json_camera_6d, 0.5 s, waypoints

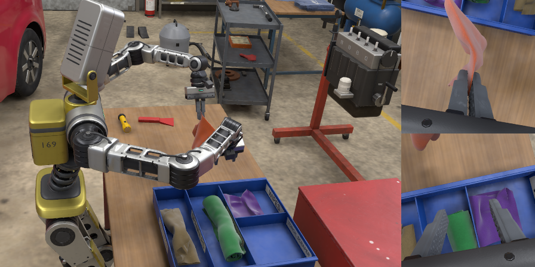R 88 96 1709, -5 53 84, 97 -17 17, 56. L 1 -68 1855, 5 98 20, -97 9 -22, 4. Base. Camera 1130, 7 -87 -49
{"right": {"position": [0.088, 0.096, 1.709], "rotation": [-0.234, -0.828, 0.509, 0.971, -0.171, 0.167], "gripper": 0.056}, "left": {"position": [0.001, -0.068, 1.855], "rotation": [0.231, 0.180, -0.956, -0.972, 0.092, -0.217], "gripper": 0.004}, "base": [0.000, 0.000, 0.000]}

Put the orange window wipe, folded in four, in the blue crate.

{"right": {"position": [0.042, 0.053, 1.736], "rotation": [-0.154, -0.935, 0.318, 0.973, -0.088, 0.214], "gripper": 0.053}, "left": {"position": [0.007, -0.064, 1.859], "rotation": [0.209, 0.046, -0.977, -0.973, 0.115, -0.202], "gripper": 0.002}, "base": [0.000, 0.000, 0.000]}
